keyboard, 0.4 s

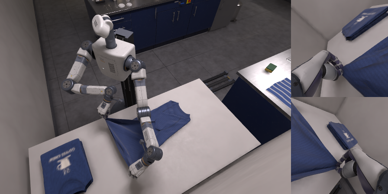R -305 1066 583, -5 100 -8, -56 -9 -82, 0, tips 16 39 123, 17 54 124, 6 45 63, -10 43 56, -22 42 51. L -74 1071 201, -14 99 -9, 84 17 52, 0, tips 16 -43 122, 21 -56 125, 5 -55 124, -13 -52 122, -28 -53 109. Base. Camera 1183, 0 81 59, 100 0 0

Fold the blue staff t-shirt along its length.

R> w2
